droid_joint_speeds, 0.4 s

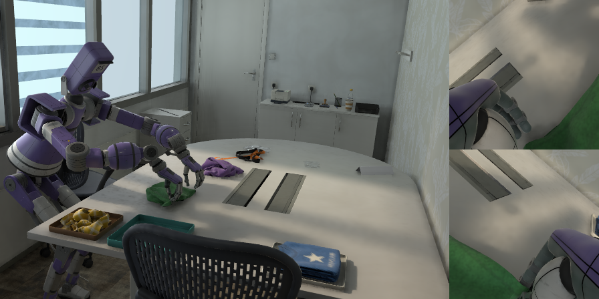R joints 98 31 -67 76 48 -62 33, 682 -133 63, 0 0 -100, 98 19 0, 0, tips 10 39 124, 19 51 126, 3 52 127, -13 47 122. L joints 101 27 -75 73 47 -60 42, 682 98 46, -1 0 -100, -99 15 1, 29, tips 15 -25 125, 21 -69 125, 4 -69 125, -13 -69 122. Torso joints 332. Base. Camera 1395 -1856 782, -27 93 -26, 96 29 6

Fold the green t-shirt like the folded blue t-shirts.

[0.00, 0.00, 0.00, 0.00, 0.00, 0.00, 0.00, 1.00, 0.000, 0.000, 0.000, 0.000, 0.000, 0.000, 0.000, 0.000, 0.000, 0.000, 0.000, 0.000, -0.10, -0.05, -0.01, -0.12, -0.08, 0.14, 0.00, 0.70, 0.000, 0.000, 0.000, 0.000, 0.000, 0.000, 0.000, 0.000, 0.000, 0.000, 0.000, 0.000, 0.000, 0.000, 0.000, 0.000]
